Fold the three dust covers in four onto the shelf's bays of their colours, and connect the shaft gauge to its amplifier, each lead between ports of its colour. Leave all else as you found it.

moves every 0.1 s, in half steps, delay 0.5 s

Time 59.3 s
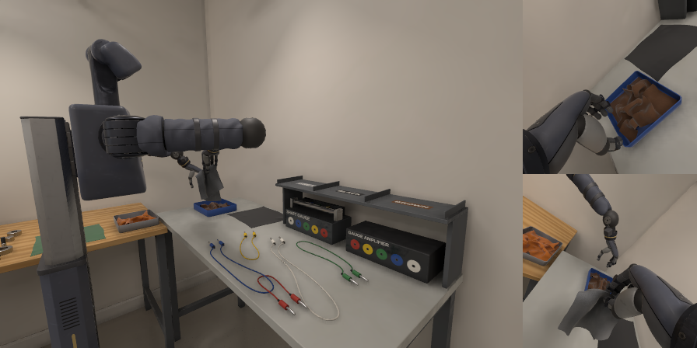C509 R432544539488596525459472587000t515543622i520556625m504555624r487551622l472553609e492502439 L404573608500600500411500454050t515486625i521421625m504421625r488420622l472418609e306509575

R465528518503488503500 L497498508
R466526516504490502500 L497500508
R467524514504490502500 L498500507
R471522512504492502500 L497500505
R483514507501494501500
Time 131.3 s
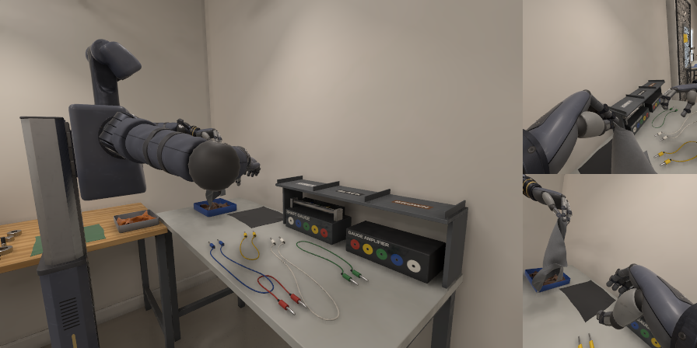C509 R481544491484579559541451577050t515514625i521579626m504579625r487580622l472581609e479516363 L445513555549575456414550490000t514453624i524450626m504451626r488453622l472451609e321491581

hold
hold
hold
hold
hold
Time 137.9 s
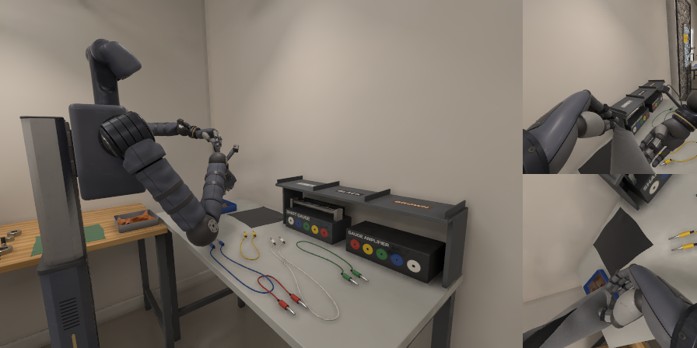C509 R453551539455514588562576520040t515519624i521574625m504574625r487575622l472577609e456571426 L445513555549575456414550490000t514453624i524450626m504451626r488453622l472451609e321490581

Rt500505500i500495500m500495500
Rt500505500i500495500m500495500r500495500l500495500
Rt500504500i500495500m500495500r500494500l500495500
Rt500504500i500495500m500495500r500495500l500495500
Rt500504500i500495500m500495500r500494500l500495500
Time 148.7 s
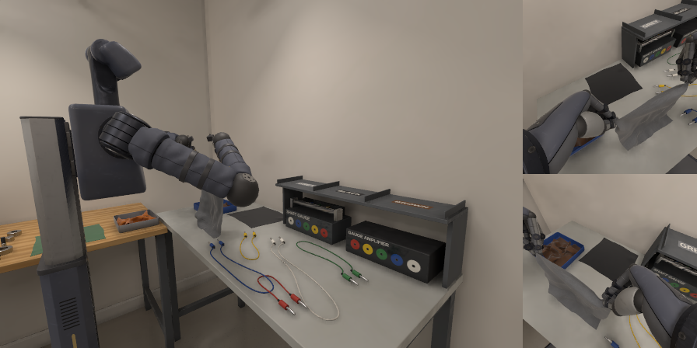C509 R459555515458589517567518572000t513539625i521549625m504550626r487547622l473549609e486541419 L426556559505589455412482455000t514453624i524449626m504451626r488453622l472451609e325491582

R518518514503500497500 L518520514501500499500
R513518512 L515518511
R511516509 L511516509500500497500
R507508505 L505510506
L501504501501498499500
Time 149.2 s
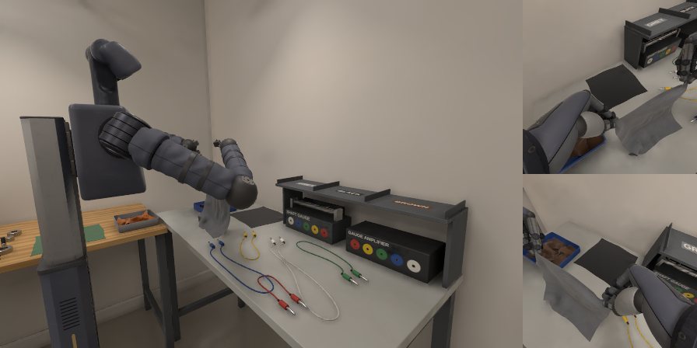C509 R465561519459589518567516573000t513539625i521549625m504550626r487547622l473549609e485543418 L432561563506589456412484455000t514453624i524449626m504451626r488453622l472451609e331492583

hold
hold
R500500500
hold
hold
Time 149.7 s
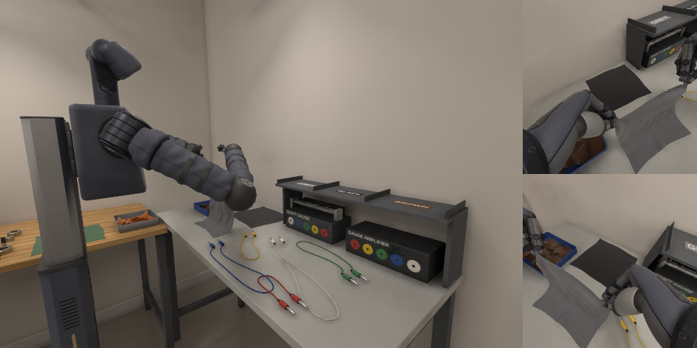C509 R468565522460590519567515573000t513539625i521549625m504550626r487547622l473549609e484544419 L435565566508590456412485455000t514453624i524449626m504451626r488453622l472451609e334493584

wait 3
R505506503503500497500 L507504505502500496500
R509512508506500495500 L512510511503500495500
R515518511507500493500 L516516512505500493500
R518520511507502493500 L518520511503500492500e508516503
R521522511506502492500 L519522512503500492500e508524503
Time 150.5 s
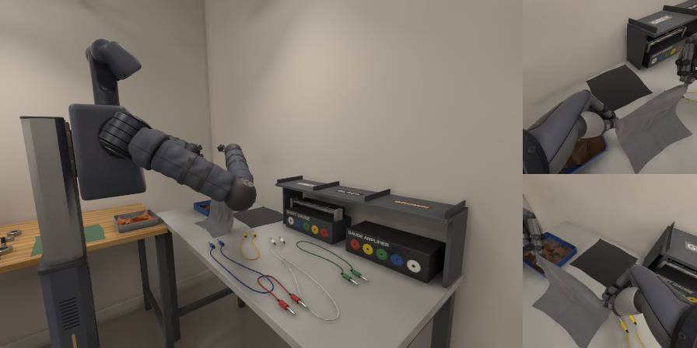C509 R468565522460590519567515573000t513539625i521549625m504550626r487547622l473549609e484544419 L435565566508590457412486455000t514453624i524449626m504451626r488453622l472451609e334493584

R518522511506500492500 L518522514505500490500
R516524512507500493500 L516524512506500489500
R516526512509500492500 L515526511506500489500
R516530512510500491500 L516530512506500489500
R515532511510500491500 L515532514505500488500
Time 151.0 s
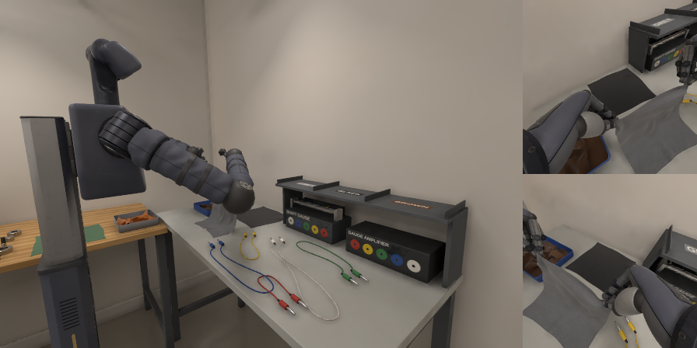C509 R472569525465591525568506573000t513539625i521549625m504550626r487547622l473549609e483546417 L440569569514590460411493455000t514453624i524449626m504451626r488453622l472451609e336496585

R507526505510500491500 L505528506506500486500
R495520497512500489500 L493520498508500485500
R480512483512500489500 L478514485508500485500
R466508474512500489500 L466510477506500486500
R462508469512500489500e481520461 L460508474506498486500
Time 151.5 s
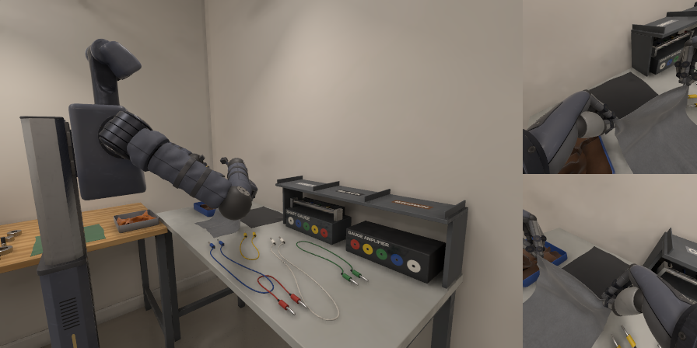C509 R476576528471591531568497573000t513539625i521549625m504550626r487547622l473549609e481549416 L444576572522591464411503455000t514453624i524449626m504451626r488453622l472451609e338500585

R463510471511502488500e480520462 L462508475509498486500
R465508472508502488500 L463510477509500489500
R466506474506500489500 L465510475510500491500
R467508475506500489500 L469510474510500491500
R466510477506502489500 L470510476510498491500
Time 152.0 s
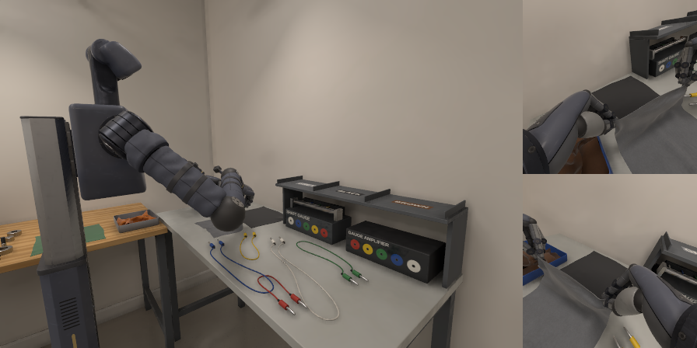C509 R471580525481589541567481572000t513539625i521549625m504550626r487547622l473549609e476556408 L439581569534589470413519455000t514453624i524449626m504451626r488453622l472451609e328511583

R467514478505502490500 L472510477508498491500
R471518480505502490500 L471514480506500492500
R474520480503500492500 L474520480507500493500
R476524479503500492500 L476524479507500493500
R476526479503502492500 L477526480506498495500
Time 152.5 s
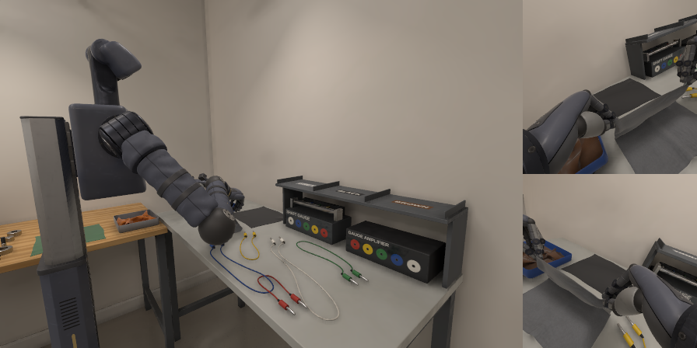C509 R463582519490588547565470570000t513539625i521549625m504550626r487547622l473549609e471560401 L431583563542588478415530457000t514453624i524449626m504451626r488453622l472451609e318517579

R477530480503502495500 L477526483504498496500
R480530486503500495500e478510482 L480526483504500496500
R485530489503500495500 L484528485504500496500
R488530492 L488528489e500512497
R488530492 L488528489
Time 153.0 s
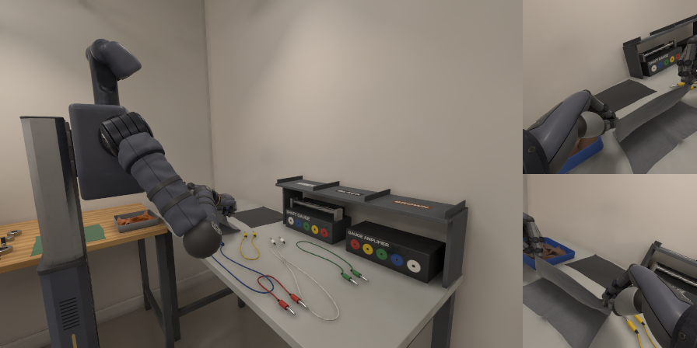C509 R456588513499586551563461567000t513539625i521549625m504550626r487547622l473549609e461567393 L423589557548586485418539458000t514453624i524449626m504451626r488453622l472451609e311522574

R489528491 L488526492
R491526492 L489526491
R491524492 L492524494
R491524492 L493522495
R496514496 L497512497
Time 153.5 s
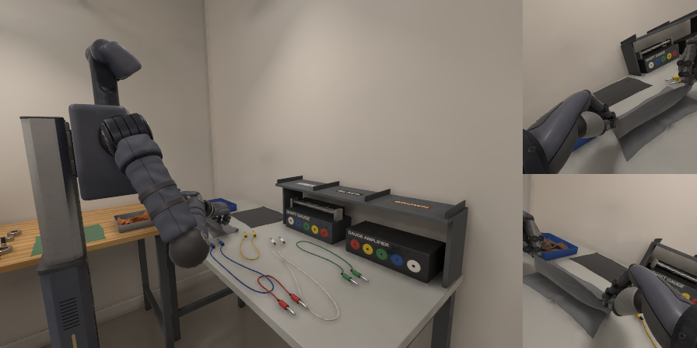C509 R452596510502585552562458566000t513539625i521549625m504550626r487547622l473549609e455570389 L419596554551585488419542459000t514453624i524449626m504451626r488453622l472451609e310525573

R499506499
R500500500
hold
hold
hold
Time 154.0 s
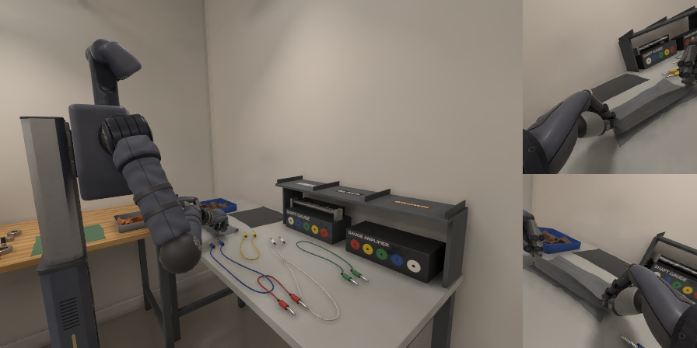C509 R449602508502585552562458566000t513539625i521549625m504550626r487547622l473549609e451571387 L417602552551585488419542459000t514453624i524449626m504451626r488453622l472451609e310528572

R504488502499500501500 L503490503
R507478505 L508480506499500501500
R509472508497500503500 L509474508498500504500
R511472509 L509472508
R514472509497500503500e526488517 L511472509497500503500
R514472509e527488519 L512472511497500503500
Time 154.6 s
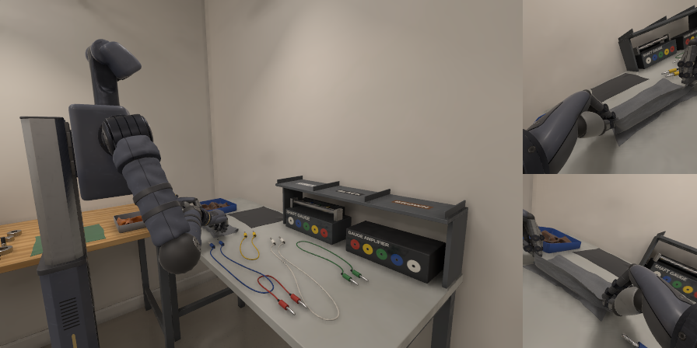C509 R449601508501585552562458567000t513539625i521549625m504550626r487547622l473549609e451571387 L417601552551585488419542459000t514453624i524449626m504451626r488453622l472451609e310528572

R513472512497500503500e524488518 L515472511
R515472514497500503500 L515472511498500504500
R518470514496500504500 L516472512497500505500
R520472514494500505500 L519472515497500505500
R523472517494500505500 L522472515497500508500
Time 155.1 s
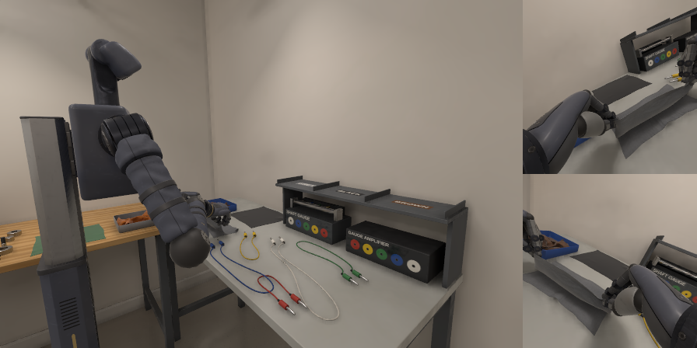C509 R452594510500586550563461567000t513539625i521549625m504550626r487547622l473549609e457568391 L420594555548587486418539458000t514453624i524449626m504451626r488453622l472451609e310524574

R524472518494500505500 L525472516497500508500
R527474521494500505500 L527474519497500508500
R528476523493500507500 L530480522497500508500
R530484524493500507500 L533486522495500507500
R533492525494500505500 L534492523495500507500
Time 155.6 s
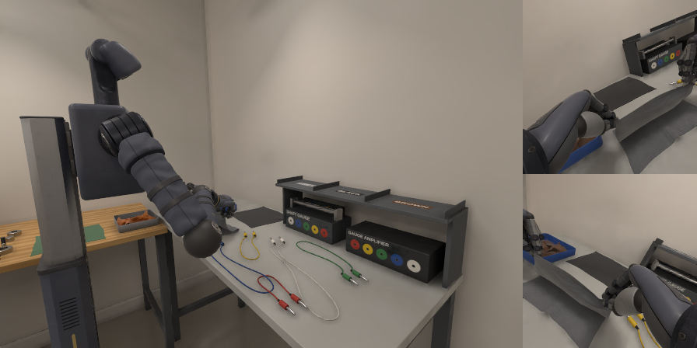C509 R457586514496588546564467569000t513539625i521549625m504550626r487547622l473549609e464565397 L425587558544589484416533457000t514453624i524449626m504451626r488453622l472451609e313520576

R538496528494500505500e525480528 L537494529495500507500
R541498531494500505500 L541496534497500508500
R541500531494500505500 L542500532497500508500e546490515
R538502528496500504500 L538502531495500507500e545486514
R527500519497500503500 L526500520498500504500
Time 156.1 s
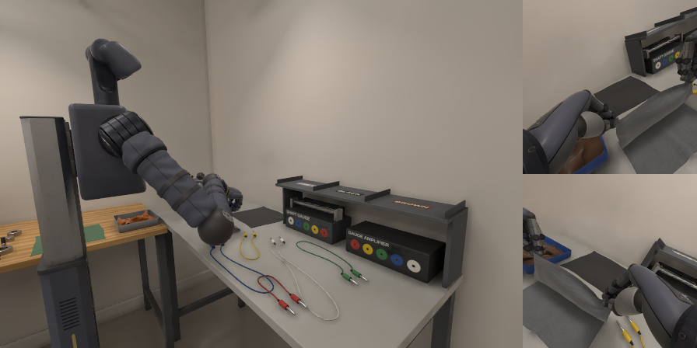C509 R465582520491591541566475571000t513539625i521549625m504550626r487547622l473549609e470561405 L433582564537591481414526456000t514453624i524449626m504451626r488453622l472451609e320518579

R512500508499500501500 L511500509
R489502488503500497500 L488502492503500497500
R470502476507500493500 L470502478503500492500
R459502469509500492500 L459504469505500490500
R459502469509500492500 L456504469506500489500
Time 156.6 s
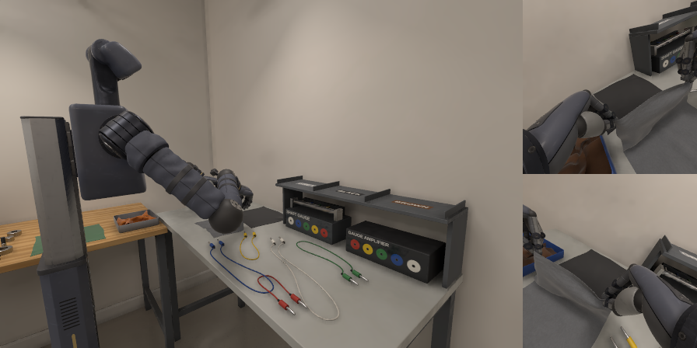C509 R474582528487592536567481572000t513539625i521549625m504550626r487547622l473549609e475557413 L442582571531592478412519456000t514453624i524449626m504451626r488453622l472451609e331515583

R462508472509500492500 L462506472505500488500
R466512474509500492500e478516469 L466508474503500489500
R467514475506500492500 L466512474505500490500
R467512475507500493500 L466514477505500490500
R469514477507500493500 L467516478505500490500
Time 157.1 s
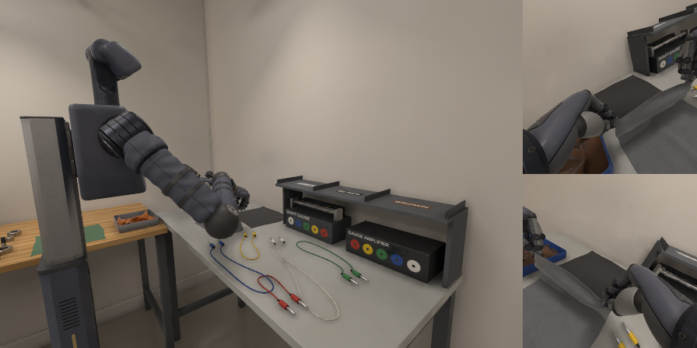C509 R468582522491591542566474571000t513539625i521549625m504550626r487547622l473549609e471560406 L435583566537591481414526457000t514453624i524449626m504451626r488453622l472451609e322518580

R472516477507500493500 L470516478505500490500
R474522480507500493500 L473522479505500490500
R477526480507500493500 L476526482505500490500
R477530480507500493500 L480528483503500492500
R477532480507500493500 L482528486503500492500
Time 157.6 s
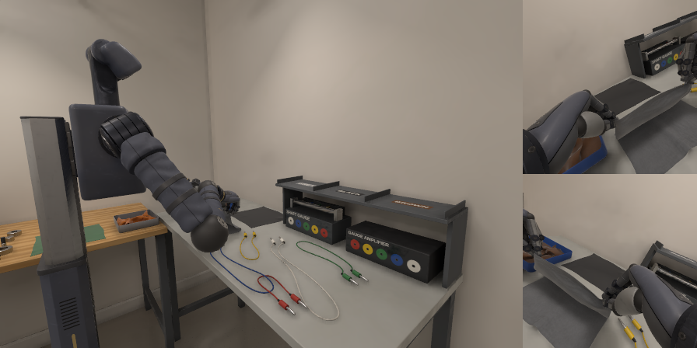C509 R459585516498588548563464568000t513539625i521549625m504550626r487547622l473549609e464565398 L427586560546588485417536458000t514453624i524449626m504451626r488453622l472451609e313521576

R480532483505500493500e470510476 L484528488505500493500e496514493
R485530486505500493500e474508480 L484526488505500493500
R488528489503502495500e473508484 L485526489506500495500
R488526489503502495500e472510487 L485530489504498496500
R488524489503502495500 L489528491504498496500
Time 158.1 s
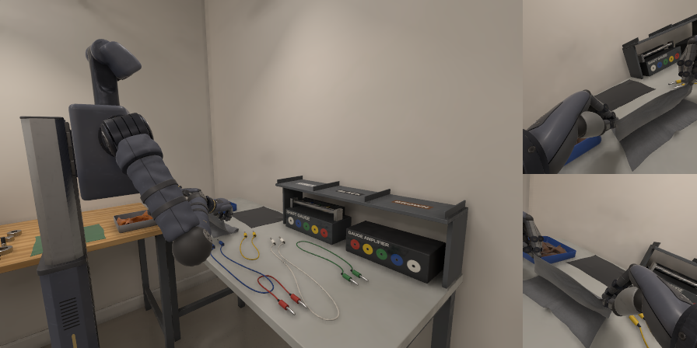C509 R453592511503584554561455566000t513539625i521549625m504550626r487547622l473549609e455570390 L421592555553584488420544459000t514453624i524449626m504451626r488453622l472451609e308525572

R491526490503502495500 L491528492504500496500
R493526493503502495500 L492528494504500496500
R495528494502500496500 L493526495503498497500
R496518496500500497500 L496516498
hold
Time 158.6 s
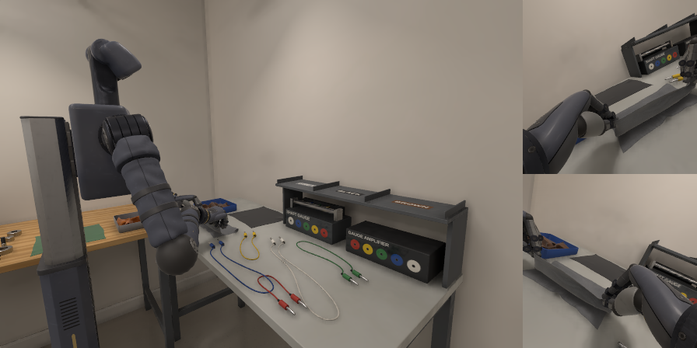C509 R449600508508582557559450564000t513539625i521549625m504550626r487547622l473549609e448572385 L417600552557582493423550461000t514453624i524449626m504451626r488453622l472451609e308530570

hold
hold
hold
hold
hold
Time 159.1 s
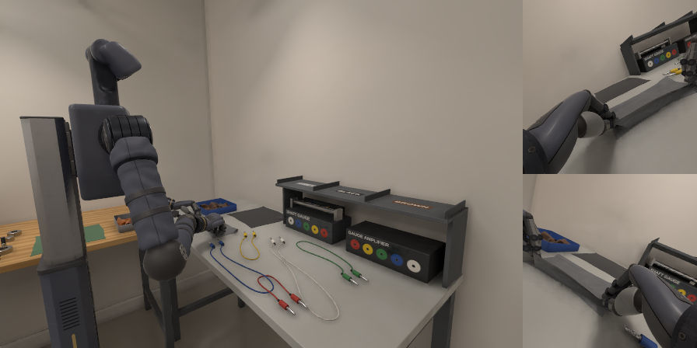C509 R448605507511581558558447562000t513539625i521549625m504550626r487547622l473549609e443573384 L416605552559581495424553461000t514453624i524449626m504451626r488453622l472451609e308534568

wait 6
R493500495 L492502494
R485502489 L485504489
R482504486 L482504489
R482504489 L485502489
R489502494 L491500492
L497500497
hold
hold
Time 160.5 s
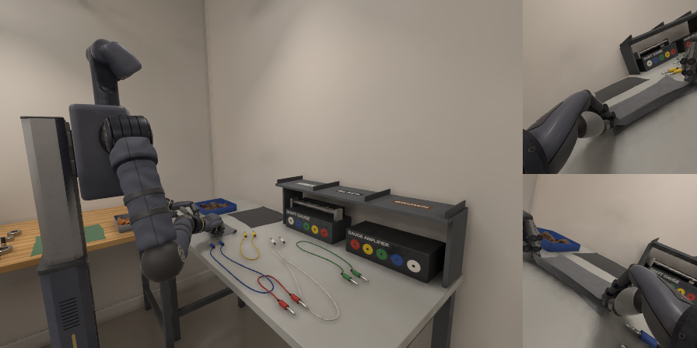C509 R446605505511581558558447562000t513539625i521549625m504550626r487547622l473549609e441574382 L413606550559581495424553461000t514452624i524449626m504451626r488453622l472451609e307533568

hold
Rt504519493i499491496m500495497r500501500l499501500 Lt503485494i496512495m500504497r500499500l500499500
Rt503509496i500500499m500502498r500507500l498507501 Lt502497498i497503498m500497499r499493500l498494501
Rt502495499i500512502m500511500r500512500l498516501 Lt502512500i498490500m500490500r500487501l499486501
Rt502489499i500517500m500516500r500514500l500516500 Lt503516500i499489499m500482502r500485500l500484500
Rt502488500i500519500m500513500l501512499 Lt503520500i499485499m500486501r501490500
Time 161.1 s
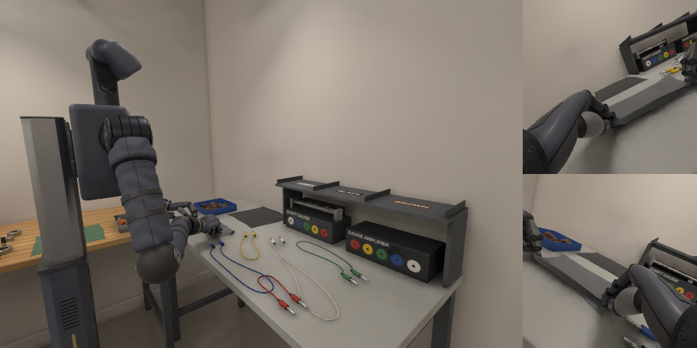C509 R444605504511581558558447562000t513539625i521549625m504550626r487547622l473549609e440574382 L412606549559581495424553461000t514452624i524449626m504451626r488453622l472451609e306533568

Ri500509498m500507500r500509500l501506499 Lt500515501i499489500r500492499l501493499
Rt500497500i500505499 Lt499507501i500495501r500495500l501495500
Ri500501500l501502500
hold
hold
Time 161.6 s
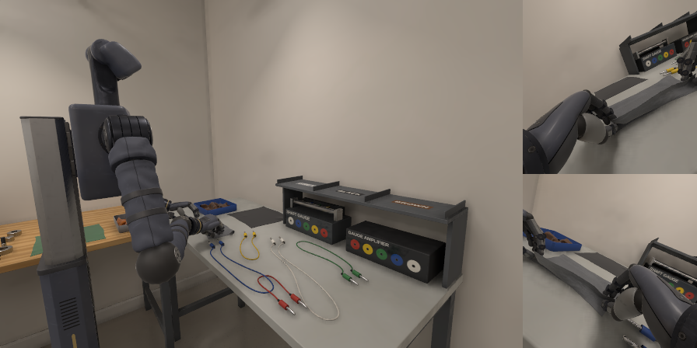C509 R444605504511581558558447562018t515530624i521562626m504564625r487562622l472566610e440574382 L412606549559581495424553461015t516467624i521438625m503435626r487438622l472435609e306533568

hold
R495496486499500501500 L484496500500500503500
R493490474496500504500 L469492501498500504500
R494482476491498505500 L468486507498502507500
R500476484487496503500 L477480513499502511500
R506470492481494503500e556480512 L483474520501502513500
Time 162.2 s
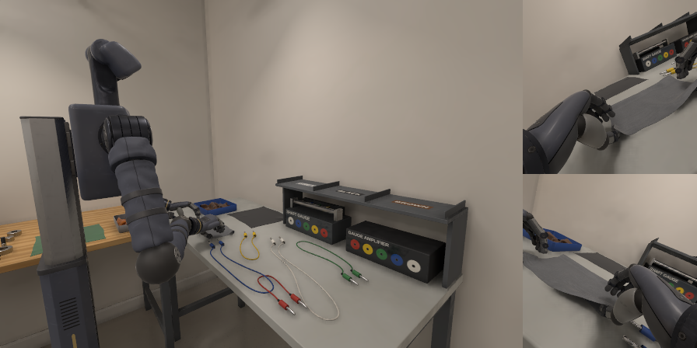C509 R444605504511581558558447562025t515526624i521567625m504567625r487567622l473570609e440574381 L412605549559581495424553461024t515473625i521433626m504433626r487433622l472430609e306533568

R509464498478490506500e565476522 L490470522500504516500
R508460500476490506500 L493464522502504517500
R506456500476490506500 L493460522500504516500
R506456500480490504500 L492460518501502513500
R506462500483492505500 L495464515501502513500
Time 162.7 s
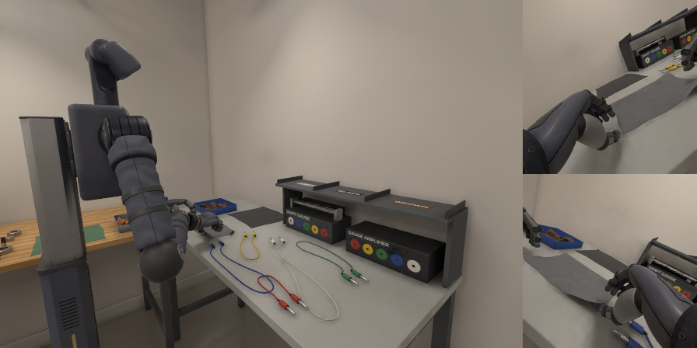C509 R443600499507586550558456568025t515526624i521567625m504567625r487567622l473570609e447570380 L405601552552585494420546462025t515473625i521433626m504433626r487433622l472430609e303522570

R504476502489496502500 L497478508
hold
L500500500
hold
hold
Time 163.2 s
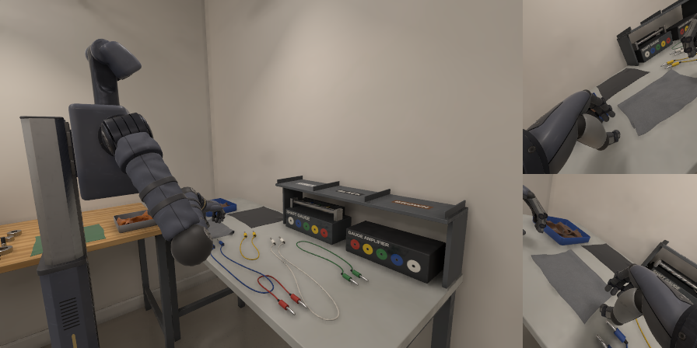C509 R445591498500594534553471580025t515527624i521567625m504567625r487567622l473570609e458566386 L403593557541591494414536464025t515473625i521433626m504433626r487433622l472430609e301511571

hold
hold
hold
hold
Le497502497
hold
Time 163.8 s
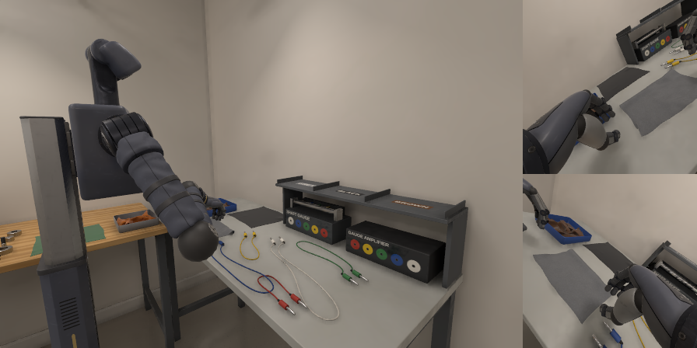C509 R445589498499595530553475581025t515527624i521567625m504567625r487567622l473570609e461565389 L403591557539592493413534465025t515473625i521433626m504433626r487433622l472430609e301508571

Le497502497
Le492506494
hold
Le490506495
hold
Le489512491
hold
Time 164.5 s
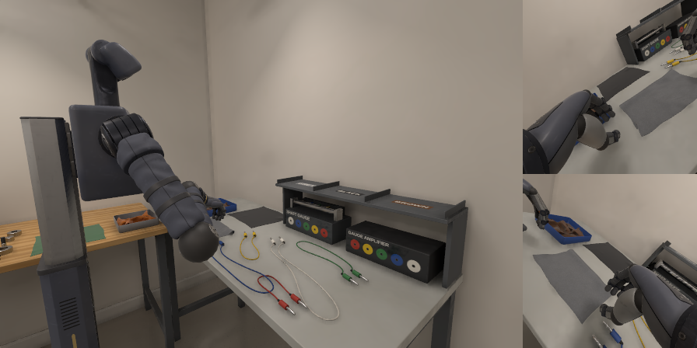C509 R445588499499595531553474581025t515527624i521567625m504567625r487567622l473570609e461564389 L403591558539592493413534465025t515473625i521433626m504433626r487433622l472430609e300509571

Le484514488
Le483520483
Le478520482
R499500501500498500500t500495500i500505500m500506500r500505500l500505500 Le484522482
R500500508497490500500t500487500i500514500m500514500r500514500l500511500 L497500503500502497500
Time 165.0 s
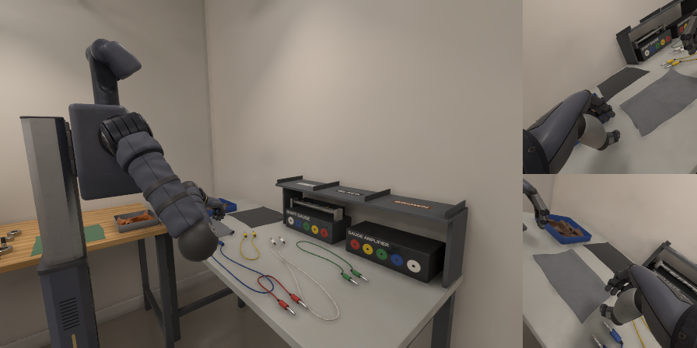C509 R445589498499595530553475581025t515527624i521567625m504567625r487567622l473570609e461565389 L403591557538592493413534465025t515473625i521433626m504433626r487433622l472430609e298511569

R499498517495482497500t500479500i500521500m500516500r500521500l500518500 L493500507503504495500
R497498521492478497500t500475500i500524500m500519501r500520500l500520498 L491500508503504495500
R494500524492476497500t500480500i500519500m500520500r500517499l500515496 L491500508502502493500
R494502524492476497500r500512499l500510496 L490500509502504493500
R494504524490474498500 L490500509502504493500
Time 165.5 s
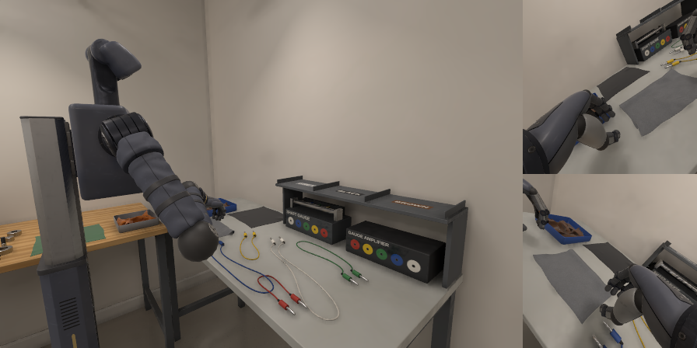C509 R445589499499595530552475582031t515524624i521570625m504570626r487570622l473573609e462564390 L403591557539592493413534465025t515473625i521433626m504433626r487433622l472430609e294516564

R494504527490472498500e536474538 L488500508503504492500
R495502531490470498500 L487500509503504492500
R494502529490470498500 L487502509503504492500
R493504528492470497500 L488502508503504492500
R491506529490468495500 L490500509502504490500
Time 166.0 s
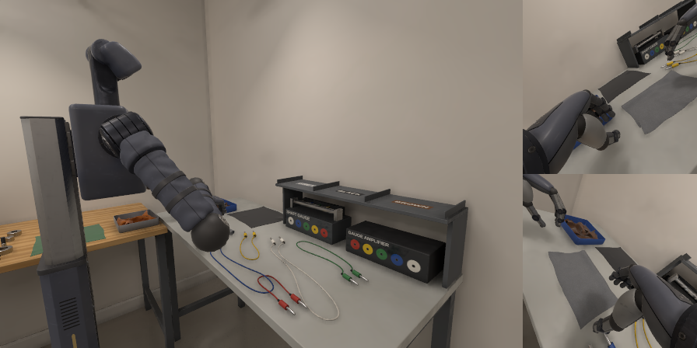C509 R444589504496597522532480593088t515495624i521599626m504598626r487598621l473597606e470560398 L400591560544590494414540469025t515473625i521433626m504433626r487433622l472430609e287520557

R491510532490468495500 L490500506502506490500
R489510536495468497500 L491504508503504492500
R491512538495468497500 L491506508505504493500e494538457
R491514535496470496500 L491506508505504493500
R492516534497470497500 L491506505503504492500
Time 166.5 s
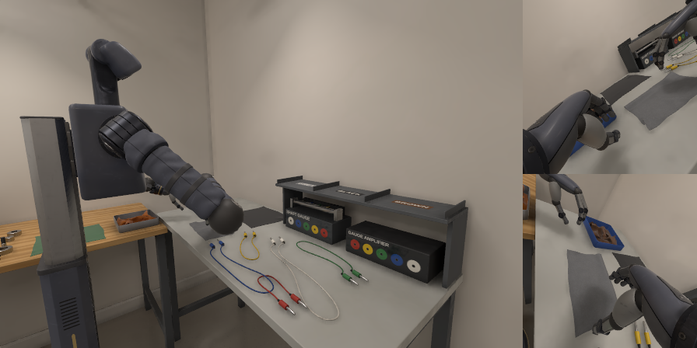C509 R442590512494599512505488599090t515494624i521599626m504599626r487600621l472599605e478554410 L397591562550586495416547473025t515473625i521433626m504433626r487433622l472430609e281529545

R491520532497470497500 L491506502502504493500
R491524535497472497500 L493504504502504493500
R491526532496474496500 L493504507503504495500
R491522529497476497500 L491504505503502495500
R491520526499476496500 L493504504503502495500
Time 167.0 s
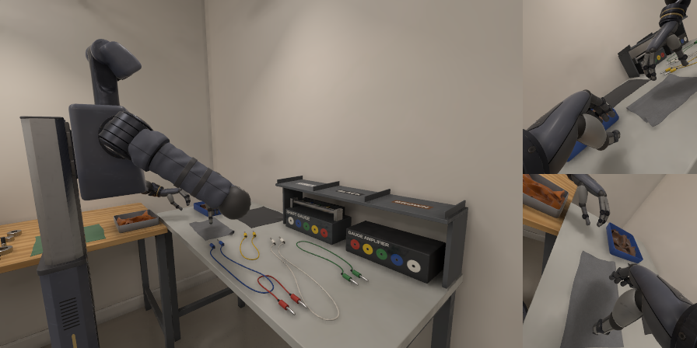C509 R440593520496600505478494597090t515494624i521599626m504599626r487600621l472599605e480550421 L395592564556583495419554478025t515473625i521433626m504433626r487433622l472430609e280537536

R493518522499480496500 L496504501503502495500
R495510512499490499500 L499502501
hold
hold
hold
